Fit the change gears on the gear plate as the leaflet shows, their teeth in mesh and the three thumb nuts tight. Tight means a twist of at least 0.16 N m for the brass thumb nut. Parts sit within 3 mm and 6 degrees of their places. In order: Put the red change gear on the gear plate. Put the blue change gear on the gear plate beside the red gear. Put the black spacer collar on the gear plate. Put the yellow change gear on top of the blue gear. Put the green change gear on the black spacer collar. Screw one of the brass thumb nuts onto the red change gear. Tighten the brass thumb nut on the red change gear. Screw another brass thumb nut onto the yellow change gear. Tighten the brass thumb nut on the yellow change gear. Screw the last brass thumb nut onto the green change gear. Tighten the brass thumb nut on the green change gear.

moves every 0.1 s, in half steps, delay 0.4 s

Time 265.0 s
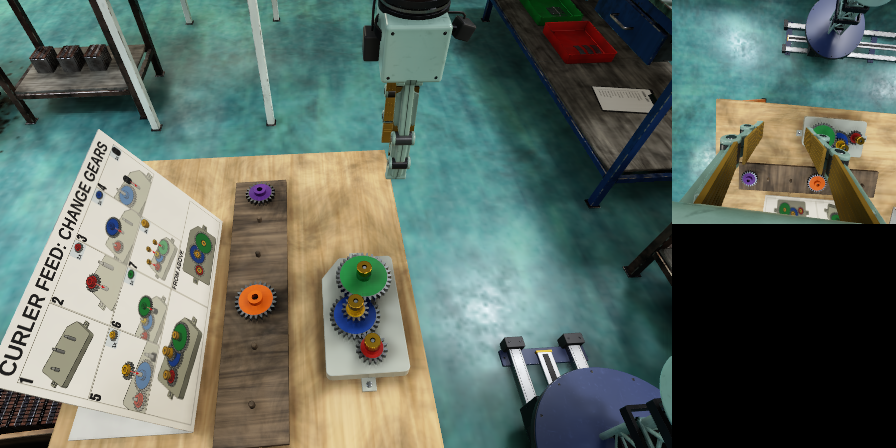C551 R526620393498600502499502400080e608462352

done
